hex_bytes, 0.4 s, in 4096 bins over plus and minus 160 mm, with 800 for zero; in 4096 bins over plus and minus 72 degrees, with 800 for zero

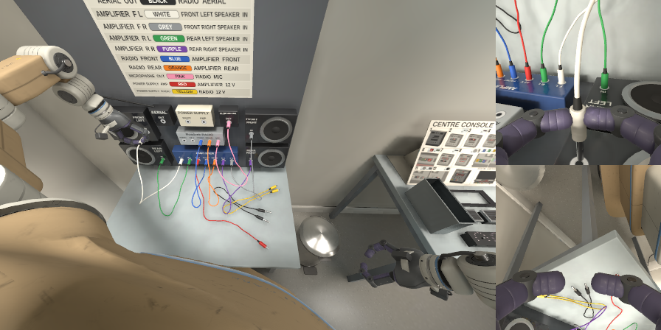R 327 543 98, -33 90 29, -66 0 -75, 20, tips 0 -19 130, 0 18 131. L -406 453 481, 30 95 10, -95 30 2, 7, tips 0 12 129, 0 -12 129. Base. Head 26 50. Camera 714, 0 77 64, 100 0 0

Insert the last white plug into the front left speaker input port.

8017FF800800800800D6A8008008008008008007087FF820800800800FFF8007FE7FF800800806800800800800800
